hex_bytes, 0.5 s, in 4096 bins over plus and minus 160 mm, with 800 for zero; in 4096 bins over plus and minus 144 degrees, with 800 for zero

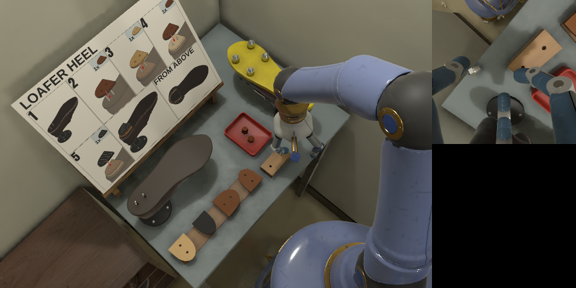R 145 929 395, 12 99 -8, -84 15 51, 51, tips 0 -54 147, 19 11 147, -21 12 147. Base. Camera 1008, -5 92 40, 100 5 0

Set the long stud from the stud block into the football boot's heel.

7A876A81985277279AA3D800800800800800800800800800800800800
